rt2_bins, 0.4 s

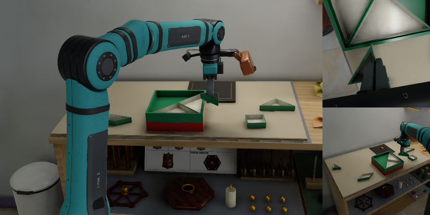R 707 -131 931, 0 0 -100, 95 32 0, 2. Camera -607 -611 1556, 80 42 -43, 43 -90 -6

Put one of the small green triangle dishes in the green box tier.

0 112 177 129 129 127 72 255
